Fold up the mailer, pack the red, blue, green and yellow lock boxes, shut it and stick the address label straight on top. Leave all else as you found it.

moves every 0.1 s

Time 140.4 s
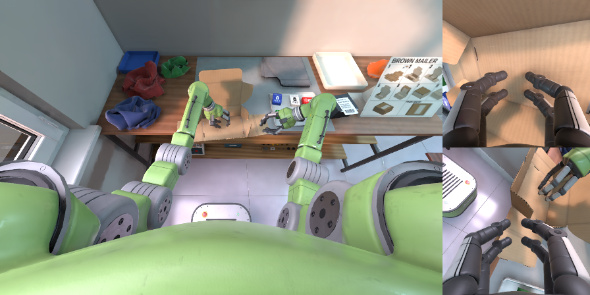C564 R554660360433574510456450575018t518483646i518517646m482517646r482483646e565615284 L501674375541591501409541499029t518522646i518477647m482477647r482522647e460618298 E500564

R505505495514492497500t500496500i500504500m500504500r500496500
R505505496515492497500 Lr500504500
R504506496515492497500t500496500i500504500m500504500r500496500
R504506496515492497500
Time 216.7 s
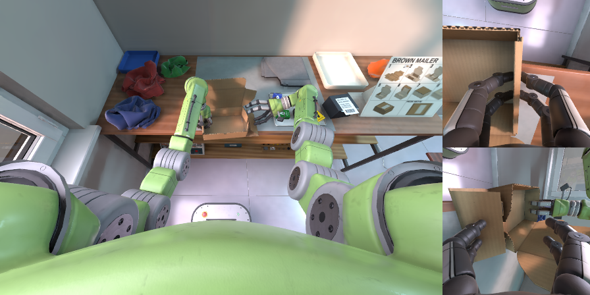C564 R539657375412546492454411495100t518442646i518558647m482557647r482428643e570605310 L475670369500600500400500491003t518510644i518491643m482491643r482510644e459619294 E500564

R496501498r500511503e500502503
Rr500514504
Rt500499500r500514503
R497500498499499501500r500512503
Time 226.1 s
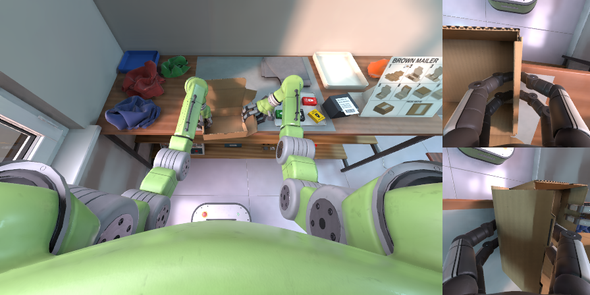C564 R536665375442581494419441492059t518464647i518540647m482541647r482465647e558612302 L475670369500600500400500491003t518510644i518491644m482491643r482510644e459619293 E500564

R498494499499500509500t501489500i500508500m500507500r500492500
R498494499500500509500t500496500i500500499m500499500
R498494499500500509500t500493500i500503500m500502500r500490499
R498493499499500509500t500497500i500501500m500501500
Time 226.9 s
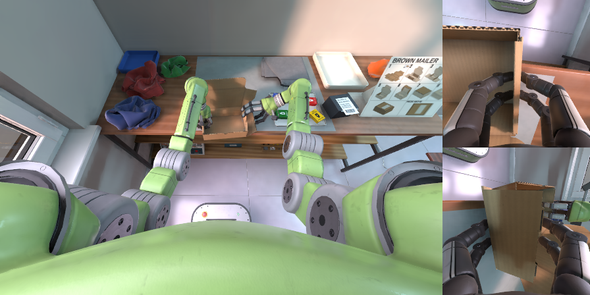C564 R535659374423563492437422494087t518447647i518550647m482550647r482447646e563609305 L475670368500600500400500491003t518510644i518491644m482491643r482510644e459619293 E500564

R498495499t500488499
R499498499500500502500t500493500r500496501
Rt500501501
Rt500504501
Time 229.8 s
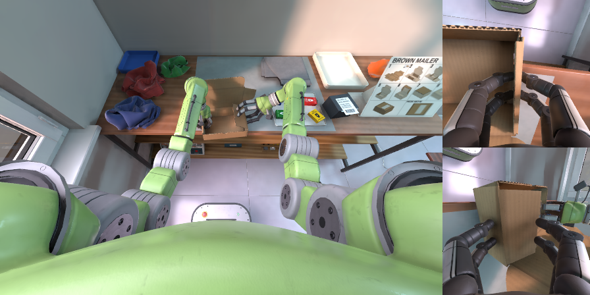C564 R527656373422562493438422494070t518455646i518541647m482541647r482454646e560610303 L475670369500600500400500491003t518510644i518491644m482491644r482510644e459619293 E500564

R500505500500500497500t500499500i500501500m500501500r500499500
R500505500500500497500t500503501m500502500r500504501
R500504499500500496500t500506500i500494499m500494499r500507500
R500504499501500496500t500508500i500490499m500490499r500511500
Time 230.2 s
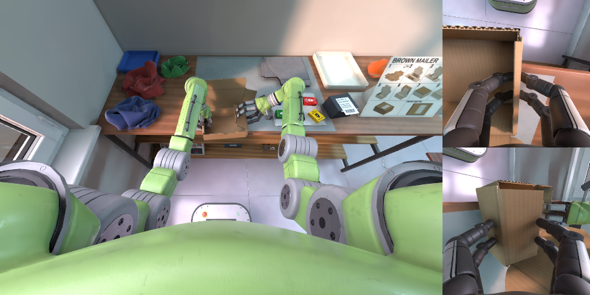C564 R528658374425566492435424494071t518455647i518542647m482542647r482454647e559611303 L475670369500600500400500491003t518510644i518491644m482491644r482510644e459619293 E500564

R500505500501500496500t500507500i500490499m500489499
R500505500500500496500t500507499i500491499m500491499r500509499
R499504499500500495500t500507499i500492499m500492499r500509499
R498504499501500493500t500505500i500495500m500495500r500506500
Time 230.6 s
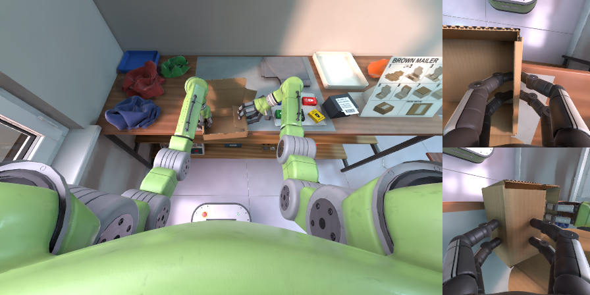C564 R528660374430571493429430493050t518464646i518530645m482529645r482464646e558611302 L475670369500600500400500491003t518510644i518491644m482491644r482510644e459619293 E500564

R497504499501500492500t500499500i500501500m500501500r500500501
R497504499501500492500t500498501
R497504499501500492500r500497500
R498504499501500492500t500500501i500501500m500501500r500499500
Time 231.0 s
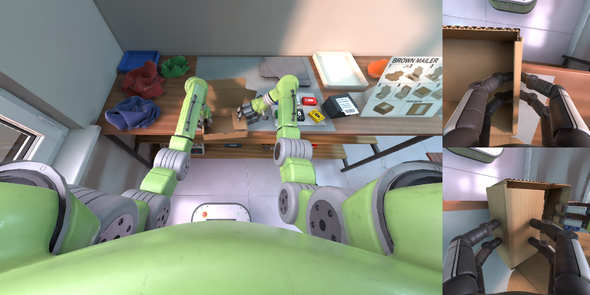C564 R528662374439579494422438492050t518464646i518530645m482530645r482464647e556612301 L475670369500600500400500491003t518510644i518491644m482491644r482510644e459619294 E500564

R498504499500500492500t500501500
R498504500500500492500t500502500i500499500r500501500
Rm500499501r500502500
R499501499501500498500
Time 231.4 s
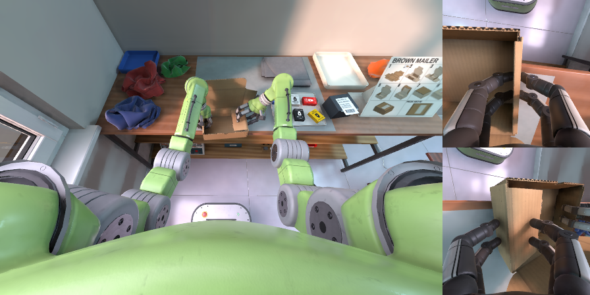C564 R527664374447584494416446492049t518465647i518530645m482530645r482464646e554613301 L475670369500600500400500491003t518510644i518491644m482491644r482509644e459619294 E500564

Rt500501500r500502500e499507501
Rm500499500
Rm500499500e500504503
hold
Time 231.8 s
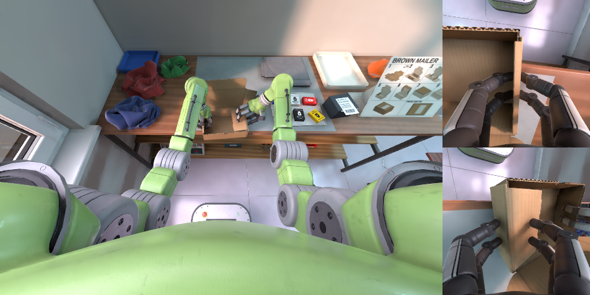C564 R527664374447585495416447492048t518466647i518530645m482530646r482465646e553614300 L475670369500600500400500491003t518510644i518491644m482491644r482509644e459619293 E500564

hold
R500501499500500496500t500502500i500503501m500500501r500502500
R499502499501500492500t500503500i500501501r500503500
R499503499501500490500i500497500m500496499r500504499
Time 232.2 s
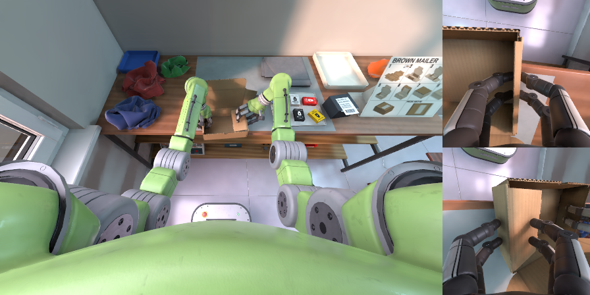C564 R527665374452587496413451491048t518467647i518531646m482530647r482467646e552614300 L475670369500600500400500491003t518510644i518491644m482491644r482509644e459619293 E500564

R499503499501500490500t500505499i500491499m500491498r500508499
R499503499501500490500
R499503499501500490500t500506499i500491499m500491499r500508499
R499504499501500490500t500505499m500492499r500507499
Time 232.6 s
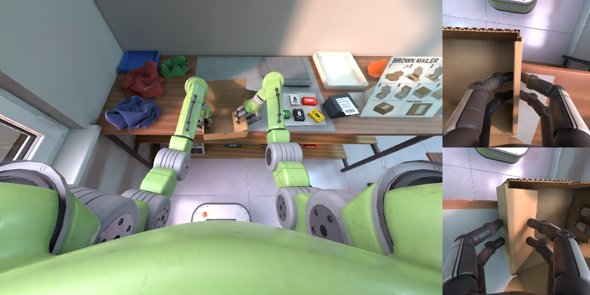C564 R527666374465593497407464491038t518471646i518525646m482525646r482471646e549615299 L475670369500600500400500491003t518510644i518491644m482491644r482509644e459619294 E500564

R499504500501500490500m500494499
R499503500500500491500
R499503499500500492500
R500503499501500493500
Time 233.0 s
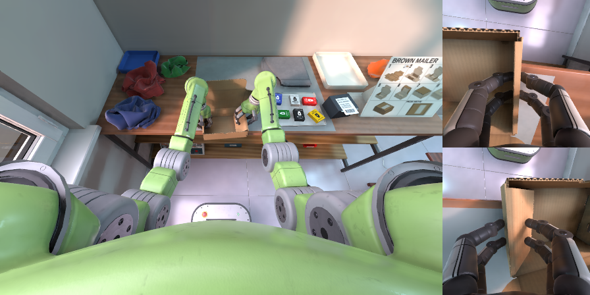C564 R527667374477597498403477491032t518474645i518522645m482522645r482474645e546615299 L475670369500600500400500491003t518510644i518491644m482490644r482509644e459619294 E500564

R501503499501500493500
R500504499500500493500
R500504500500500493500
R500504499501500493500
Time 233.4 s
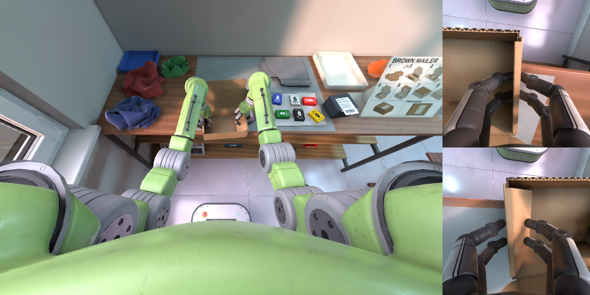C564 R528668374487599499401487491030t518475645i518521645m482520645r482476645e544615299 L475670369500600500400500491003t518510644i518491644m482490644r482509644e459619294 E500564

R501503499501500494500m500498500
R501502499500500496500r500501500
Rt500504500i500495499m500494499r500505499
hold
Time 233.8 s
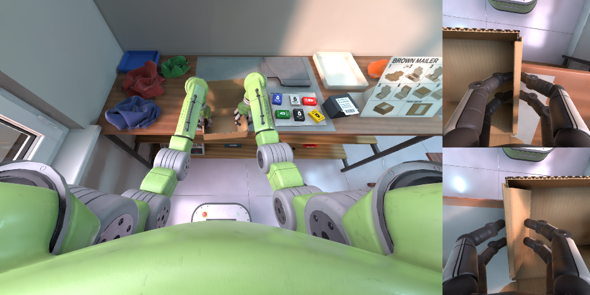C564 R528669374493600499401493490029t518476645i518521645m482520645r482477645e543616298 L475670369500600500400500491003t518510644i518491644m482490644r482509644e460619294 E500564

hold
Ri500495499m500495499r500504499
Rt500503499i500495499m500494499r500506499
Rt500506499i500491498m500491498r500509498
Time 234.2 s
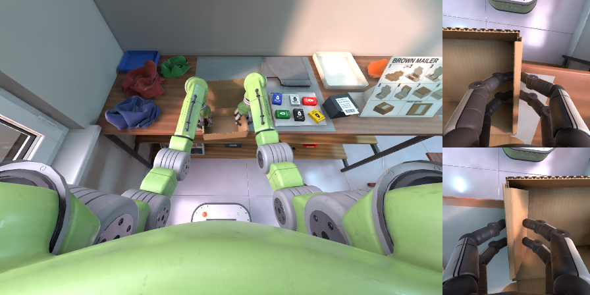C564 R528669374493600499401493490024t518478645i518518645m482518645r482478645e542616298 L475670369500600500400500491003t518510644i518491644m482490644r482509644e459619294 E500564

Rt500507499i500491498m500490498r500510498
Rt500507498i500491497m500489497r500511497
Rt500507498i500492497r500511497
Rt500504498i500497499m500496498r500507498
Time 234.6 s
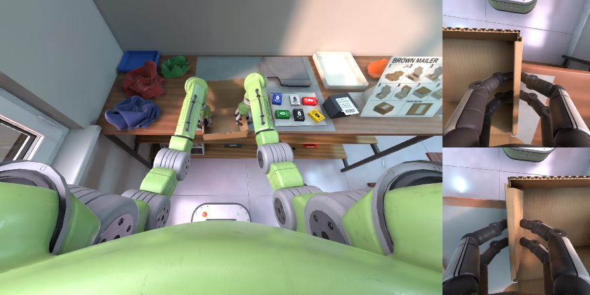C564 R528669374493600499401493490016t518481645i518513644m482513644r482481645e542616298 L475670369500600500400500491003t518510644i518491644m482490644r482509644e459619293 E500564

Rt500508497i500492497m500490496r500514496
R499500500500500499500t500509497i500491496m500489495r500515495
R500501500t500510497i500489496m500487495r500516495
R500501500500500499500t500510496i500488495m500486494r500516494
R501501500500500498500t500510496i500487494m500485493r500517493
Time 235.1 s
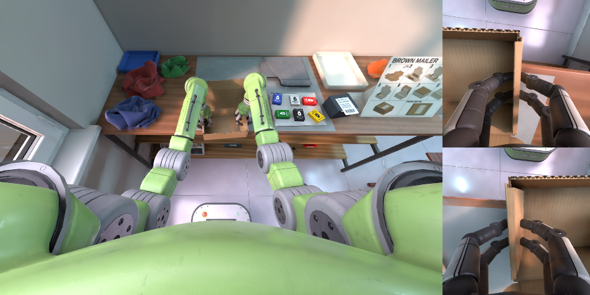C564 R529669374494600499401494491015t518483645i518513644m482513644r482483645e542616298 L475670369500600500400500491003t518510644i518491644m482490644r482509644e459619294 E500564

R501501500t500511495i500485493m500483492r500518492
R502501500501500498500t500512495i500484493m500482492r500519492
Rm500481491r500520491
R502501499500500498500t500513494i500482492m500480490r500521490
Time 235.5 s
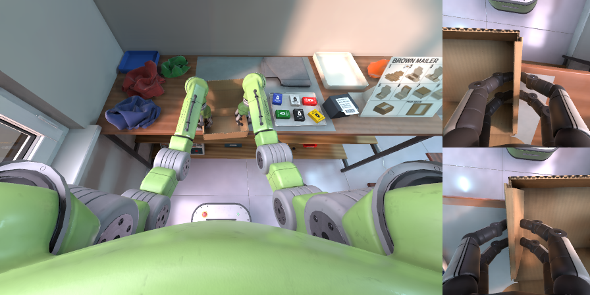C564 R529669374497600500401497490014t518483644i518513643m482512644r482483644e542616298 L475670369500600500400500491003t518510644i518491644m482490644r482509644e460619294 E500564

Rt500514494i500481492m500479490r500522490
R503502500500500498500i500480491m500478489r500524489
R503502500500500498500t500515493i500479490m500477488
R503502500500500498500t500516493i500478489m500476487r500525488
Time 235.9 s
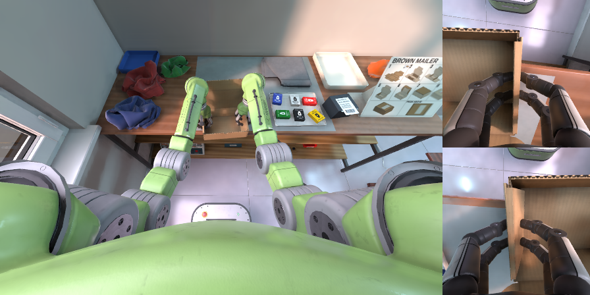C564 R529670374498600500400498490013t518484644i518513643m482512644r482483644e542616298 L475670369501600500400501491003t518510644i518491644m482490644r482509644e460619294 E500564

Rt500517492i500477488m500475486r500526487 Lm500524487
hold
hold
hold
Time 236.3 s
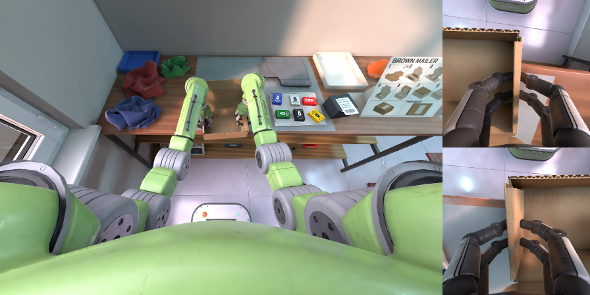C564 R529670374499600500400499490012t518484644i518512643m482512643r482484644e542616299 L475670369501600500400501491003t518510644i518491644m482490644r482509644e460619294 E500564

hold
hold
R503502499
R502503499
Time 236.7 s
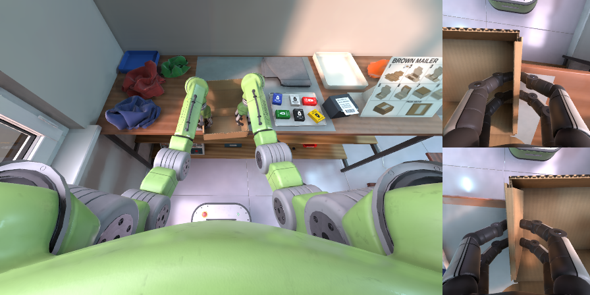C564 R530670374499600500400499490011t518485644i518512643m482511643r482484644e542616298 L475670369500600500400500491003t518510644i518491644m482490644r482509644e460619294 E500564

hold
R501504499i500479491m500476488r500526487
R501505499
R500505499
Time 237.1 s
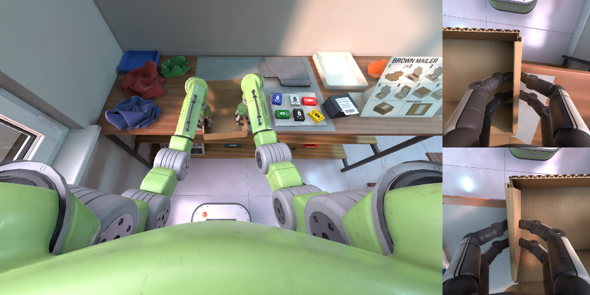C564 R530670374500600500400500490008t518486643i518509642m482509642r482486643e541616298 L475670369500600500400500491003t518510644i518491644m482490644r482509644e459619294 E500564

R499505499i500482492m500479490
R498505499i500486494m500483492
hold
hold
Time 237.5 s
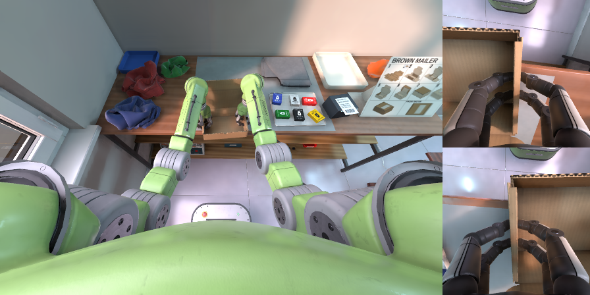C564 R530670374500600500400500490004t519487643i518508642m482507642r482487643e541616299 L475670369500600500400500491003t518510644i518491644m482490644r482509644e459619294 E500564

R499505499t500509496i500489495m500486493r500517492
R500506499t500506498i500493498m500490496r500513495
Rt500504498i500496499m500493497r500511496
R501507499t500503499i500498500m500495498r500509497
Rt500502499i500499500m500496499r500507497
R500508499t500501500i500499500m500496499r500507498
Rm500497499r500505498
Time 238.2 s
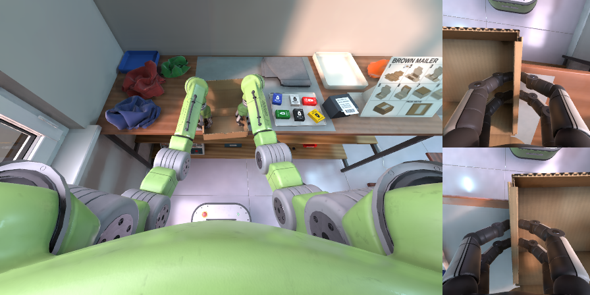C564 R530671374500600500400500490006t519487643i518509643m482508642r482487642e541616298 L475670369500600500400500491003t518510644i518491644m482490644r482509644e459619294 E500564

R500505499t500500501i500499500r500505499
R500505499m500497499r500504499
hold
R500504499m500498500
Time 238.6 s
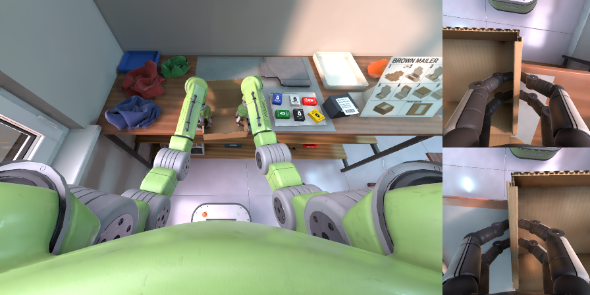C564 R530673374500600500400500490008t519486644i518510643m482509642r482487643e542617298 L475670369500600500400500491003t518510644i518491644m482490644r482509644e459619294 E500564

Rt500501499i500499500
R500503499r500504499
R500503499t500505499i500495499m500492498r500509498
Ri500494499
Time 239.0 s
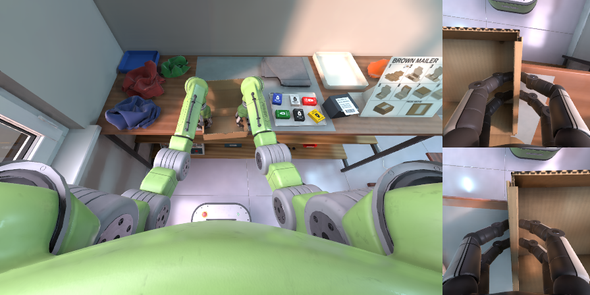C564 R530674374500600500400500490006t519487643i518509644m482509643r482488643e542617298 L475670369500600500400500491003t518510644i518491644m482490644r482509644e459619294 E500564

hold
Rr500508498
Rm500492497
Ri500494498
R500501499 L500504498
R500500499 Lt500483491i500523488m500523488r500473483
L500503498t500484492i500521490m500520490r500475485
R500499499t500503499i500496498m500494498r500506498 L500502498t500489495i500515494m500515494r500481491
R500498499t500501499i500498499m500498499r500502499 L500502499t500496498i500505498m500505498r500493497
R500497500t500499500i500501500m500501500r500499500 L500501499t500500499i500501500m500500501r500500501
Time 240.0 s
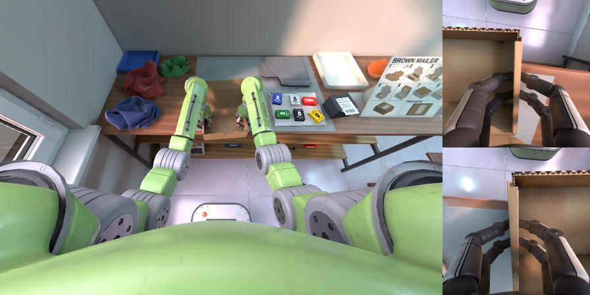C564 R530673374500600500400500490006t519487644i518509645m482509644r482488644e542617298 L475670368500600500400500491004t518510644i518490644m482490644r482510644e459618293 E500564

R500496500i500501500m500501500r500499500 Lt500501500i500499500m500499500r500501500
Rt500498500i500502500m500502500r500498500 L499501499t500501500i500499500m500499500r500501500
R501498499t500498500i500502500 L499500499t500502500i500498500m500498499r500501499
Li500498499m500498499r500502499
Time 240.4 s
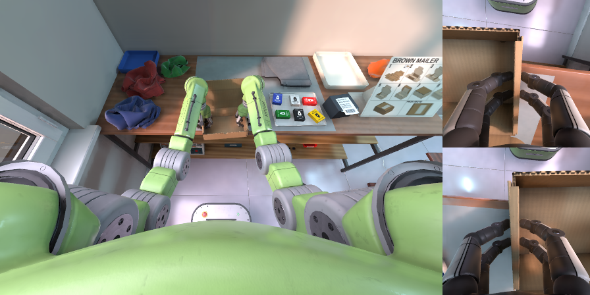C564 R530672374500600500400500490011t519485644i518512645m482512645r482485644e542617297 L475670368500600500400500491009t518513644i518488645m482488645r482512645e459618293 E500564

Rt500501500 Li500498499m500498499
Rt500501500m500500499r500501500
Ri500499499
Li500501500m500501500
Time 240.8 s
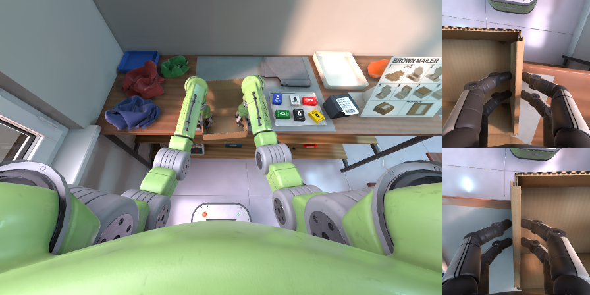C564 R530672374500600500400500490012t519486644i518513645m482513644r482485644e542617297 L475670368500600500400500491013t518514644i518485644m482485644r482514644e459618293 E500564

Rm500499499
R500499498 Li500502500m500502500
Rm500498499
Lm500503500
R500499499i500498500m500498500 Li500502500
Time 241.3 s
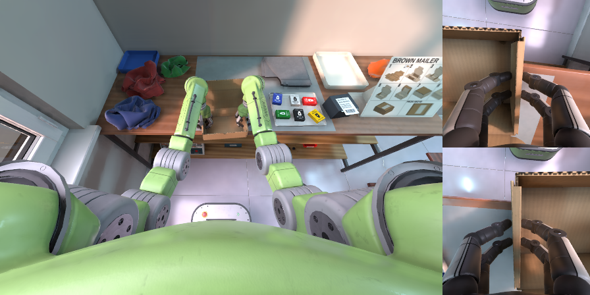C564 R530672373500600500400500490012t519486644i518513645m482513644r482486644e542617297 L475670368500600500400500491013t518514644i518485644m482485644r482514644e459618293 E500564

Lt500499500i500503500
Ri500498499
hold
Ri500498499m500498499 Li500502499m500502499
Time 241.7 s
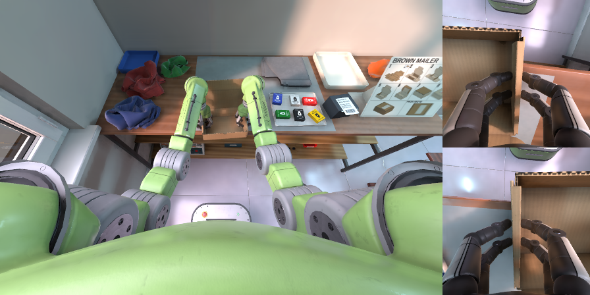C564 R530672373500600500400500490012t519486644i518513645m482513644r482486644e542617297 L475670368500600500400500491011t518514644i518487645m482486645r482514644e459618293 E500564

Lt500505502i500497502m500497502r500504503
Lt500503502i500500501m500500501r500503502
Lt500495499i500509497m500509497r500492498
Ri500497499 Lt500486494i500520491m500520491r500481491
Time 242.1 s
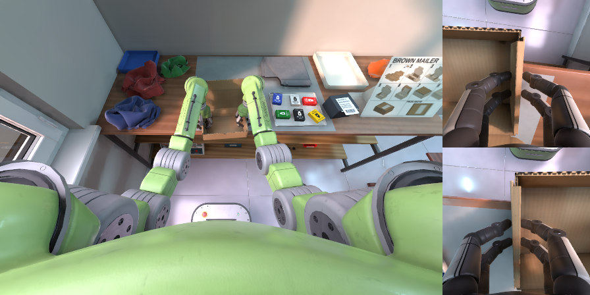C564 R530672373500600500400500490011t519486644i518513645m482512644r482486644e542617297 L475670368500600500400500491016t518517646i518485646m482484646r482516646e459618293 E500564

Rm500498499 Lt500485494i500522490m500521490r500480491
Ri500498500m500498500 Lt500489495i500518491m500518492r500483492
Lm500517492
hold
L500499498
Ri500499499
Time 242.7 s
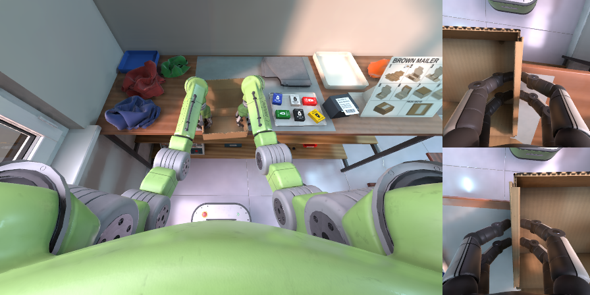C564 R530672373500600500400500490011t519486644i518512645m482512644r482486644e542617297 L475670368500600500400500491004t518511644i518491644m482490644r482510643e459618293 E500564

hold
hold
Rm500499499
hold
L500499499
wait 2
R500492499 L500500499t500491496i500516493m500515493r500486494
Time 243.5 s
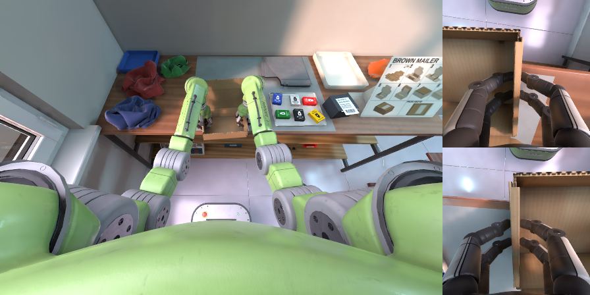C564 R530672373500600500400500490010t519486644i518512644m482511644r482486644e542617297 L475670368500600500400500491004t518511644i518491644m482490644r482510643e459618293 E500564

R500484499i500499500 Lt500493497i500513494m500513494r500488495
R500480499i500500501m500499500 L500501499t500494497i500511495m500511495r500490496
R499481499i500500501m500499500 L500501499t500495498i500510496m500510496r500491496
R500481499i500500499m500500501 L499502499i500509497m500509497r500492497
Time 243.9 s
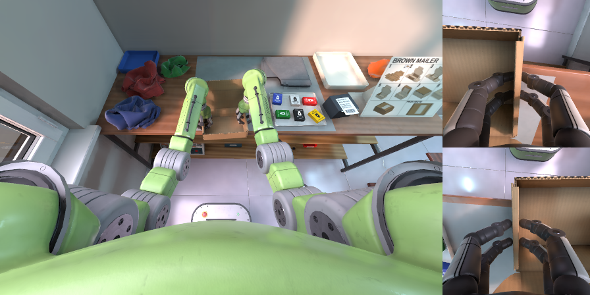C564 R530664374500600500400500490011t519486644i518512645m482511644r482486644e542614298 L475671368500600500400500491005t518511644i518491644m482490644r482511644e459619293 E500564

R500481499i500500499m500501500 L499502499t500495498i500508497m500508497
R500481499m500501500 L500503499r500493497
R500482500t500498502i500504502m500502502r500497502 L500505499t500496498i500507497m500507497
R499488500t500500502i500505502r500499502 L500506499
